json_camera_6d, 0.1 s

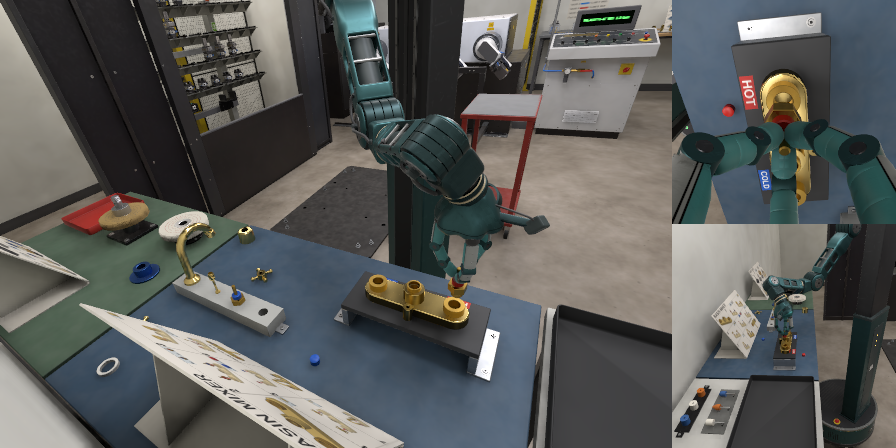R 209 79 554, 10 84 54, -91 29 -30, 3, tips 0 -10 152, 8 5 153, -9 5 153. Base. Camera 568, -10 -84 -54
{"arm": {"position": [0.209, 0.079, 0.554], "rotation": [0.405, 0.460, -0.790, -0.909, 0.293, -0.295], "gripper": 0.003, "thumb": [0.000, -0.010, 0.152], "index": [0.008, 0.005, 0.153], "middle": [-0.009, 0.005, 0.153]}, "base": [0.000, 0.000, 0.000]}

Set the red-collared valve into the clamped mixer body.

{"arm": {"position": [0.208, 0.084, 0.557], "rotation": [0.402, 0.460, -0.792, -0.910, 0.296, -0.291], "gripper": 0.000, "thumb": [0.000, -0.002, 0.148], "index": [-0.004, -0.002, 0.145], "middle": [0.003, -0.002, 0.145]}, "base": [0.000, 0.000, 0.000]}
